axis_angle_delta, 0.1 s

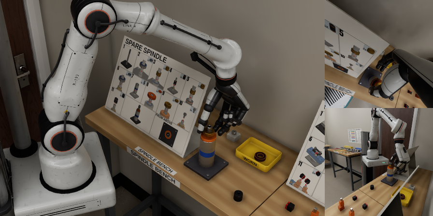R 541 19 134, -44 -19 -88, 81 34 -48, 72, tips 24 16 177, 34 109 178, 9 110 178, -14 57 93, -30 56 85. Base. Camera 23 -1036 1078, 25 76 -60, 95 -31 1

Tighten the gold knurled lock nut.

position: 1.0 0.5 0.0; rotation: 0.17 -0.39 0.91 0.2; gripper: 6.1; thumb: -0.3 1.2 -0.1; middle: 0.0 0.0 -0.1; ring: 0.0 0.0 0.0; little: 0.0 0.0 0.0
base: 0.0 0.0 0.0
